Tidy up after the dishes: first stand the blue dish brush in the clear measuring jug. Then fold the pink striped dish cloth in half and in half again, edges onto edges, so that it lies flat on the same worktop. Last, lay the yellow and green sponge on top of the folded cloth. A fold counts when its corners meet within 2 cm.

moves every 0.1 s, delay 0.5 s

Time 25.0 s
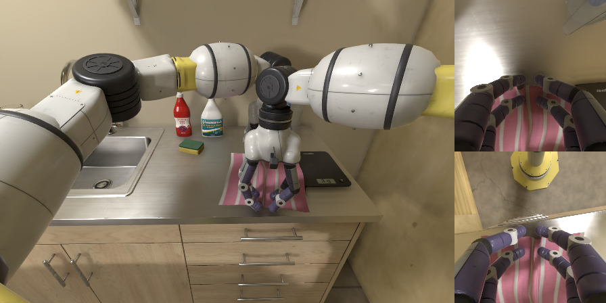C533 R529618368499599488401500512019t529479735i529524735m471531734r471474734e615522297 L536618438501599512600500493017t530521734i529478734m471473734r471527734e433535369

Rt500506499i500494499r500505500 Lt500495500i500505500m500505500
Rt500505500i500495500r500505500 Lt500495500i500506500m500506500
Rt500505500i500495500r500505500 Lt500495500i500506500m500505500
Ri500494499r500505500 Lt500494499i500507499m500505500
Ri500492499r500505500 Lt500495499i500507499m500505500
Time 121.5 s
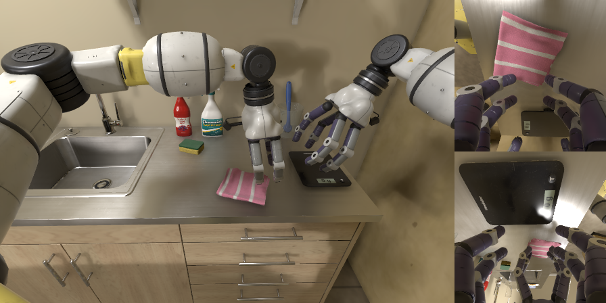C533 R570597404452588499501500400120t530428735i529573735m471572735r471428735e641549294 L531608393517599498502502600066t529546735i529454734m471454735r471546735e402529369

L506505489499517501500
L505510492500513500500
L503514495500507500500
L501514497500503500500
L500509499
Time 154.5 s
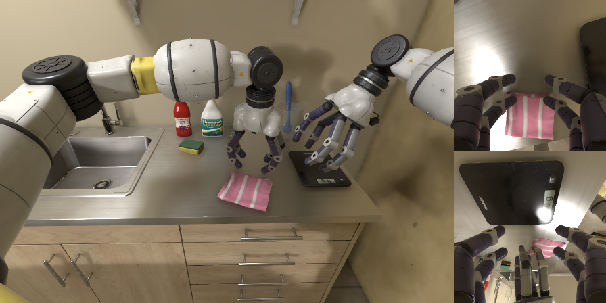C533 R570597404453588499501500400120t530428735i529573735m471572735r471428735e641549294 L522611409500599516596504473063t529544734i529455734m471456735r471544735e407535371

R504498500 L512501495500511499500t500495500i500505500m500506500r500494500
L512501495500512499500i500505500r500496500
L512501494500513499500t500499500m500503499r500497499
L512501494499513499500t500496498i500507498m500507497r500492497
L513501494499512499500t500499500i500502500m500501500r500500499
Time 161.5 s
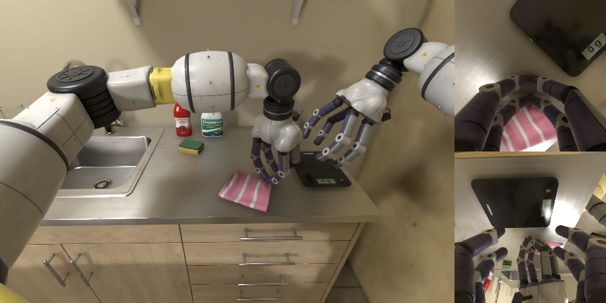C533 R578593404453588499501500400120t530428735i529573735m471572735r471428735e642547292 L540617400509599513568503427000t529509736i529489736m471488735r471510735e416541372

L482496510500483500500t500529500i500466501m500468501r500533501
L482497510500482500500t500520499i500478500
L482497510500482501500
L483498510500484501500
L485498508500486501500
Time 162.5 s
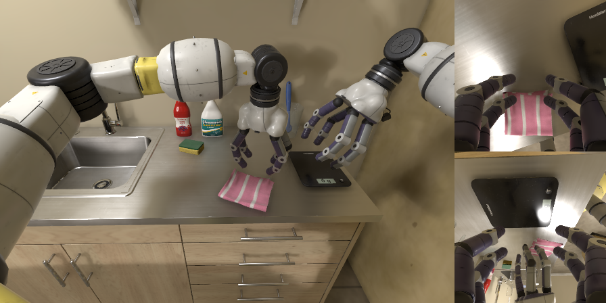C533 R578593404452588500501500400120t530428735i529573735m471572735r471428735e642547292 L526610407503599515593503464069t529548735i529453735m471453735r471547735e409536371

hold
Lt500495500i500505500m500506500r500495500
L502501500
L504501499500502500500t500495500i500505500m500506500r500495500
L506501499t500495500i500505500m500506500r500495500
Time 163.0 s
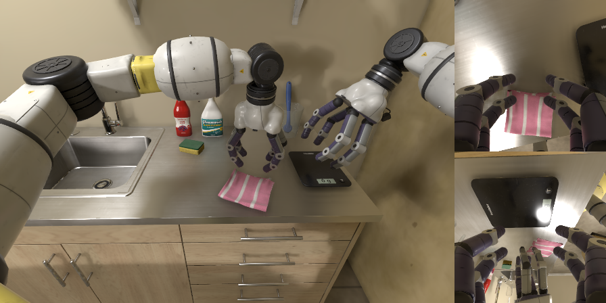C533 R577593404452588499501500400120t530428735i529573735m471572735r471428735e642547292 L523609409502599515596503473070t529548735i529453735m471453735r471547735e407536371

L507501499500503499500t500495500i500505500m500506500r500495500
L509501498499503498500t500495500i500505500m500506500r500495500
L509502498499504498500t500495500i500505500m500506500r500495500
L511502498500504498500t500495500i500505500m500506500r500495500e504499500
L511501498500504498500t500495500i500505500m500506500r500495500
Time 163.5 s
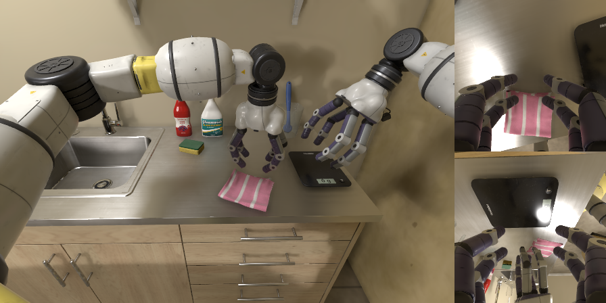C533 R578593404453588499501500400120t530428735i529573735m471572735r471428735e642547292 L525609408502599515596503471059t529542735i529458735m471459735r471542735e408536371

L511500497500504498500t500495500i500505500m500506500r500495500
L511502498499504498500t500495500i500505500m500506500r500495500
L510503498499504498500t500495500i500505500m500506500r500495500
L507503499t500495500i500505500m500506500r500495500
L504503499500501499500t500495500i500505500m500506500r500495500
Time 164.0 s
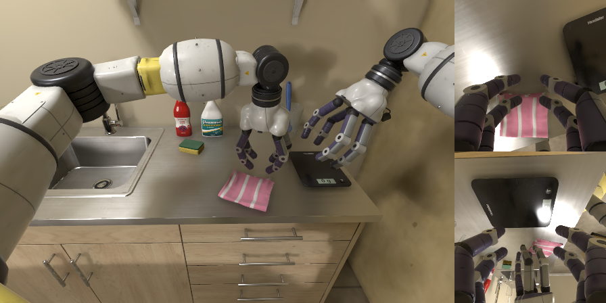C533 R578593404453588499501500400120t530428735i529573735m471572735r471428735e642547292 L530610407505599514594500465042t529533735i529466735m471469735r471534735e410537371

L502503500t500495500i500505500m500506500r500495500
L501503500t500495500i500505500m500506500r500495500
L500503500t500495500i500505500m500506500r500495500
Lt500495500i500505500m500506500r500495500
L499502500t500495500i500505500m500506500r500495500
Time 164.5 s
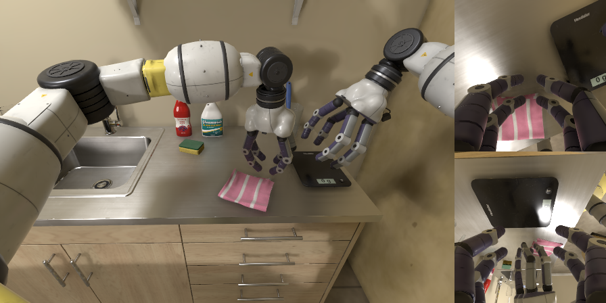C533 R578593404453588499501500400120t530428735i529573735m471572735r471428735e642548293 L535611406508599513591498459026t529525735i529474735m471478735r471527735e413538372

L500502500t500495500i500505500m500505500r500495500
Lt500495500i500505500r500495500
Lt500495500i500505500r500495500
L500500500t500496500i500505500r500495500
Lt500499500i500501500m500501499r500498500
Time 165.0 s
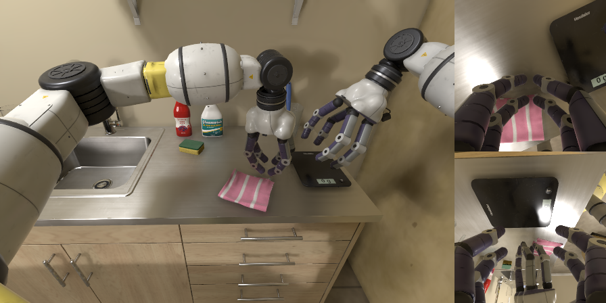C533 R578593404453588499501500400120t530428735i529573735m471572735r471428735e642548292 L535613406509599513591497459010t529517735i529481735m471487735r471519735e413539372

Lt500496499i500506498m500506498r500495498
Lr500495498
L500501500500501500500r500495498
L501504500i500505498m500504498
L502508501500502500500
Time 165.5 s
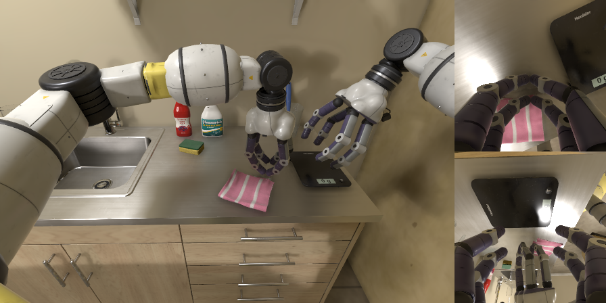C533 R578593404452588499501500400120t530428735i529573735m471572735r471428735e642548292 L535613406509599513591497459000t529510735i529487735m471490735r471513735e413539372

L501510501
L500510500t500498498i500504498r500496498
L500507500
L500504500500500499500t500495497i500509496m500511496r500492496
L500503500t500491497i500512495m500514495r500488495
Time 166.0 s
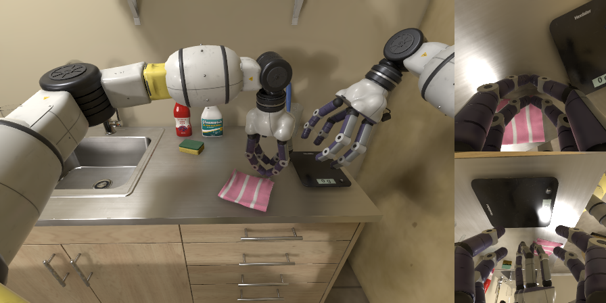C533 R578593404453588499501500400120t530428735i529573735m471572735r471428735e642548293 L536614406509599512591497458000t529509735i529488735m471491735r471513735e413539372

hold
Lt500492497
hold
hold
L502503498500502500500t500496498i500508497m500508497r500492497
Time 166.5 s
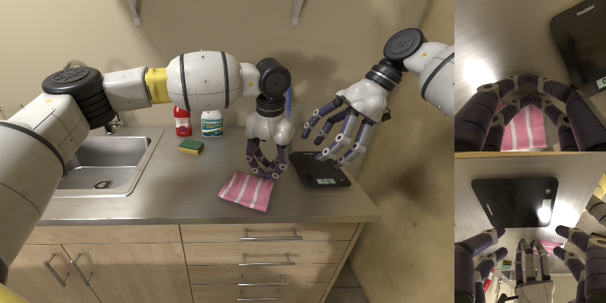C533 R578593404453588499501500400120t530428735i529573735m471572735r471428735e642548293 L536618407509599512590497457000t529510734i529488734m471492734r471512734e413542373

L505503497500505500500t500502499i500501499m500499499r500498499
L506503496500506500500t500506500i500497500m500493500r500502500
L505503496500505500500t500505500i500496500m500493500r500503500
Lm500494500
L501502499500501499500m500495501
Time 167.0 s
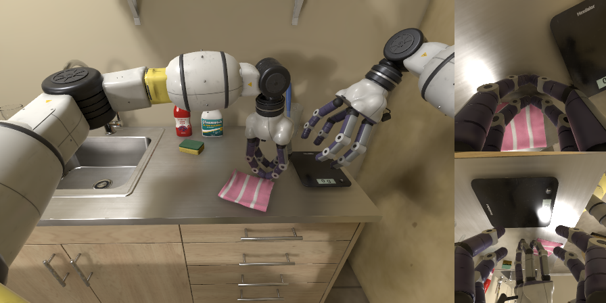C533 R578593404453588499501500400120t530428735i529573735m471572735r471428735e642548293 L536618407509599512590497457000t529509734i529488734m471492735r471512734e413542373

Lm500495501r500502501
Lm500495502r500503501
L500501500
L500499500r500503501
L500497500r500503501
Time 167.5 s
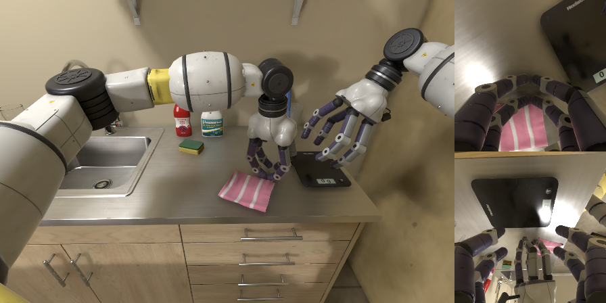C533 R578593404453588499501500400120t530428735i529573735m471572735r471428735e642548293 L538618405510599511586497450005t529515734i529485734m471486733r471514734e414542373

L500492500m500496502r500501501
L499487500t500507500i500494500m500493501r500506500
L495486501501497501500t500519500i500482500m500484499r500517499
L490489503501494502500t500529500i500471500m500474499r500528499
L486492504501492502500t500524500i500475500m500477499r500525500
L484495504501492502500m500486500
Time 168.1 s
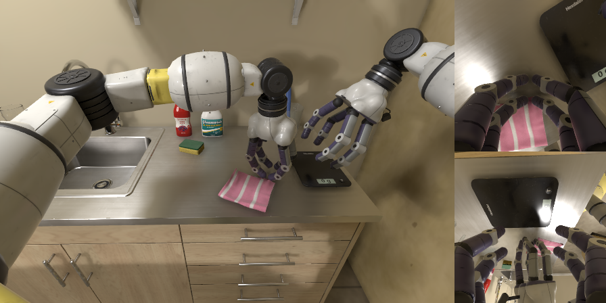C533 R578593404452588499501500400120t530428735i529573735m471572735r471428735e642548292 L538617405511599511586496449005t529515734i529484735m471483735r471516735e414542373

L483496503501492502500
L484497503501491503500
L486497503501492503500
R500500500 L488497503500493503500
L491498502500495502500
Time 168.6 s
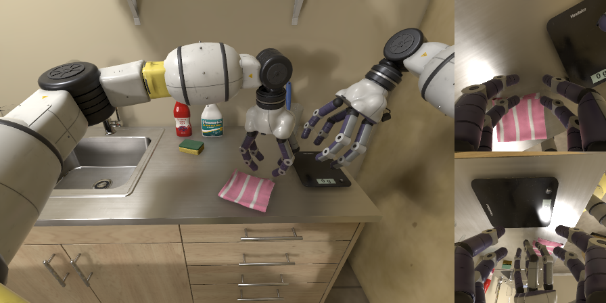C533 R578593404452588499501500400120t530428735i529573735m471572735r471428735e642548292 L534611406508599513590498456060t529544735i529458735m471458735r471542734e412539372

L494499502500497501500e499493498
Le501496499
hold
hold
L500500500
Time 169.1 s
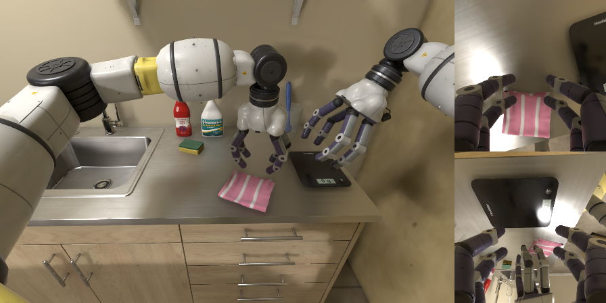C533 R578593404452588500501500400120t530428735i529573735m471572735r471428735e642548292 L526610408502599515595502470070t529548734i529453735m471453735r471548734e409536371

Lt500494500i500506500m500506500r500494500
L501500499500501500500t500488500i500512500m500512500r500488500
L503500499500503500500t500488500i500512500m500512500r500488500
L505501498500506500500t500488500i500512500m500512500r500488500
L508501497500508499500t500488500i500512500m500512500r500488500
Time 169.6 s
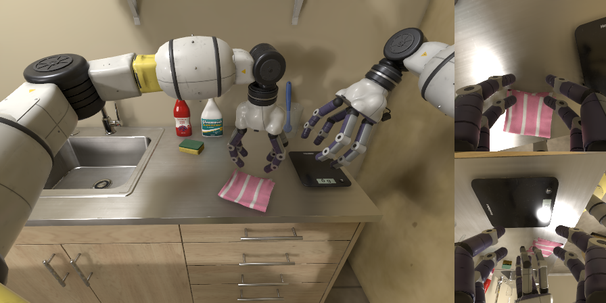C533 R577593404453588499501500400120t530428735i529573735m471572735r471428735e642547292 L524609408501599515596503473070t529548734i529453735m471453735r471548734e408535371

L511502495499511499500t500488500i500512500m500512500r500488500
L512502494499513499500t500490500i500511500m500511500r500488500
L513502495499513499500t500497499i500505499m500505499r500496499
L513502495499513499500t500497500i500504500m500504500r500496500
L514502495499514498500t500498500i500503499m500503499r500497499
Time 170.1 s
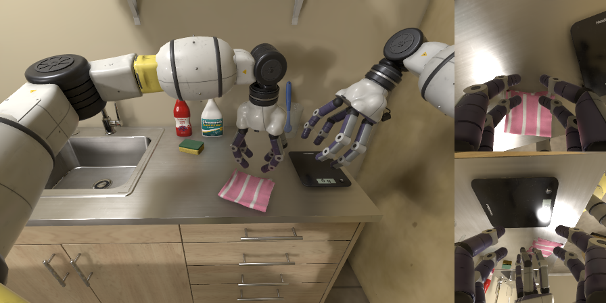C533 R577593404453588499501500400120t530428735i529573735m471572735r471428735e642547293 L526609408502599515594503467038t529531734i529468735m471468735r471533735e409535371

L514502494499514498500t500495499i500507498m500507498r500493498
L513502494500513498500t500499500i500502500m500502500r500499500
L513502494500514498500t500498499i500504499m500504499r500496499
L513502495499514499500t500502501i500497501m500497501r500502501
L513502495499513499500r500502501
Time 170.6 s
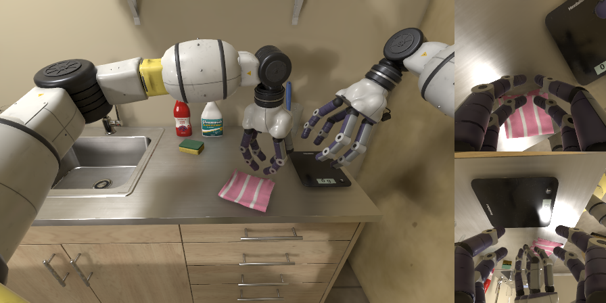C533 R577593404453588499501500400120t530428735i529573735m471572735r471428735e642547293 L533610405507599512583501445015t529520734i529480734m471480734r471521734e412537372

L511504496499510499500
L507505497500507499500i500499501
L503504498
L501503499500501499500
L500502500
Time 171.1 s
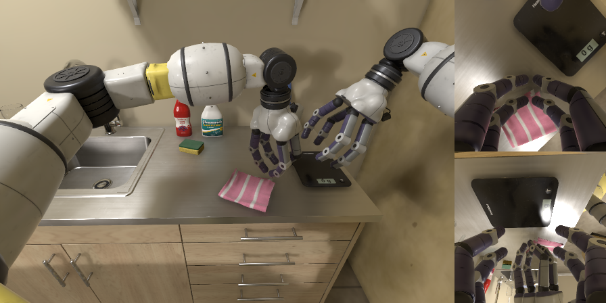C533 R577593404453588499501500400120t530428735i529573735m471572735r471428735e642547292 L541611402512599508566498425009t529518734i529483734m471483734r471517733e415541372

hold
hold
hold
hold
hold
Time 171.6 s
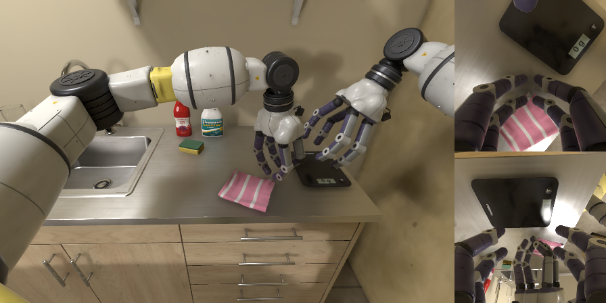C533 R577593404452588499501500400120t530428735i529573735m471572735r471428735e642547293 L543613400514599507558498419012t529519735i529481735m471481734r471518734e417543373

L501505499500504500500
L502509498500508500500
L502511499
L501509500
L500506499500500500500
L499504500
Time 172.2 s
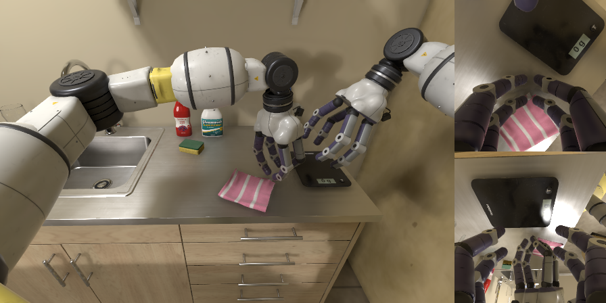C533 R577593404453588499501500400120t530428735i529573735m471572735r471428735e642547292 L543614400514599507558497419012t529519735i529481735m471481734r471518734e416543373

hold
Lm500499501r500501501
Lr500501501
L500503500
Li500501500
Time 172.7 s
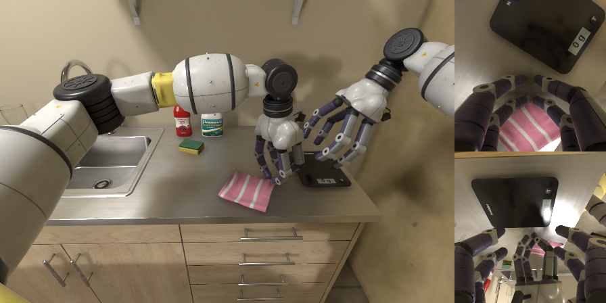C533 R577593404453588499501500400120t530428735i529573735m471572735r471428735e642547293 L544618400514599506552497415012t529519735i529481735m471482734r471518734e417546373

L500503501500498500500t500497499i500505498m500503499r500497499e500499500
L501504503499495499500t500494498i500508497m500506498r500493498e500499500
L502503504499493499500t500493498i500510497m500509497r500491497
L501502504500492499500t500495498i500508497m500507497r500492497
Lt500496498i500506498m500506498r500494498
Lt500496499
Lt500500502i500499503m500498503r500502503
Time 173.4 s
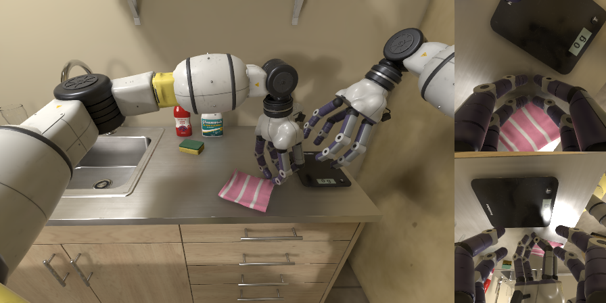C533 R577593404453588499501500400120t530428735i529573735m471572735r471428735e642548293 L544618400514599505554497416008t529517734i529484734m471483733r471517734e417546373

Lt500500502
Lt500498501i500501501m500500502r500500502
Lt500495500i500504500m500502501r500498501
L500500500t500495500i500505500m500503501r500497501
L500497500t500506500i500493500m500493501r500508501
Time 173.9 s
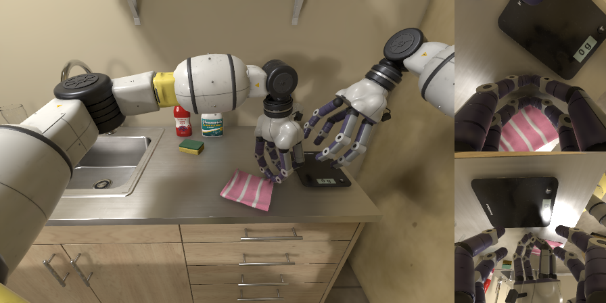C533 R577593404452588499501500400120t530428735i529573735m471572735r471428735e642547293 L544618401514599506561496421000t529512733i529490732m471489732r471510732e417545373

L500496500t500510499i500490499m500489500r500512500
L500496500t500503499i500496499m500496500r500506500
L500495500t500508500i500491500m500492500r500508500
L500495500500499500500t500506500
L501495500t500518500i500482500m500483500r500516500
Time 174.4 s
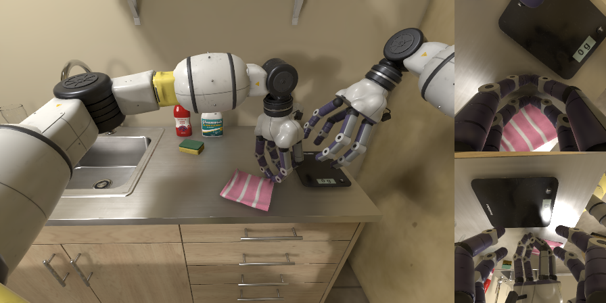C533 R577593404453588499501500400120t530428735i529573735m471572735r471428735e642547292 L544617401514599506561496421000t529511736i529489736m471488735r471511735e417545373

L500494501t500525500i500474500m500475500r500525500
L496490502500497500500i500479500
L492488503500493501500
L487491505501488501500
L483496507501484502500
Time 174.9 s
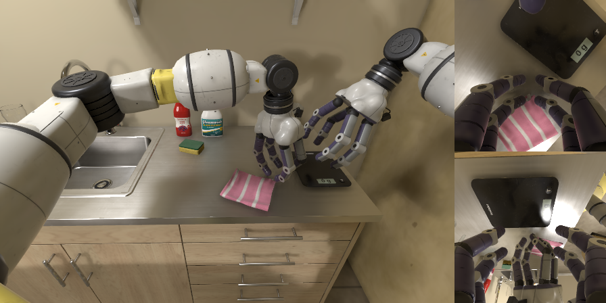C533 R577593404453588499501500400120t530428735i529573735m471572735r471428735e642547292 L544615401514599506562496421023t529524735i529476734m471476735r471524735e417544373

L480499508501482502500
L481499508501482502500
L481498508501482503500
L481498508501482503500
L482498507501483502500e494489497
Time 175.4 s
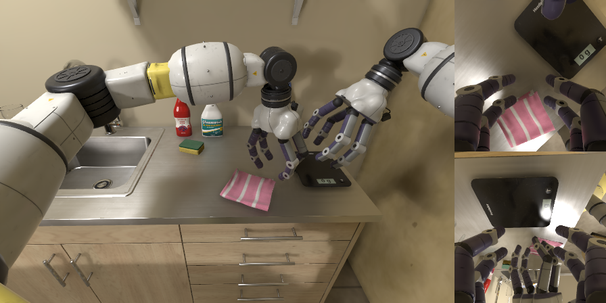C533 R577593404452588500501500400120t530428735i529573735m471572735r471428735e642547293 L540610403512599509572497430070t529548735i529453735m471453735r471548735e415541372

L484499506501485502500e497492498
L488498505501490502500e499495499
L493500504501494502500
L497500502
hold
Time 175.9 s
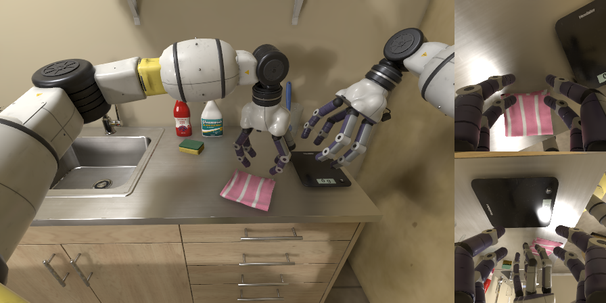C533 R577593404452588500501500400120t530428735i529573735m471572735r471428735e642547292 L529610408505599514591501459070t529548735i529453735m471452735r471548735e411537371

L500500500500500500500
hold
L499500500t500506500i500494500m500494500r500506500
L496499502t500517500i500482500m500482500r500517500
L490497506t500522500i500477500m500478500r500522500
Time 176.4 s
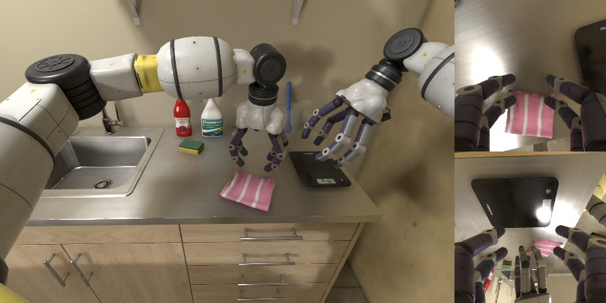C533 R577593404452588499501500400120t530428735i529573735m471572735r471428735e642548292 L525609410501599516596504473070t529548735i529453735m471452735r471548735e409535371

L480495513499501500500i500483500
L471492518
L463490522499501499500
L459489524
L459489525m500499500
L459490526500500500500e472498495
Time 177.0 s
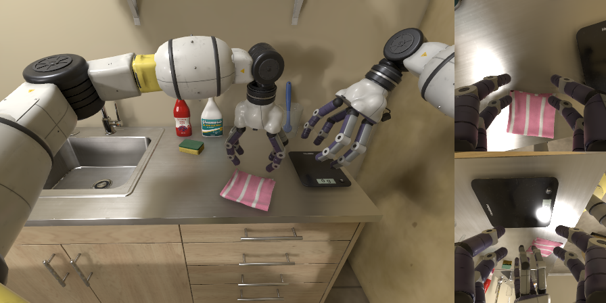C533 R577593404452588499501500400120t530428735i529573735m471572735r471428735e642548292 L523609411501599516596504473102t529564735i529437735m471437735r471563735e407535371

L458490526499501500500e473498494
L457489526e474499494
L459490526500500500500e476500494
L459491526500500500500
L460496524
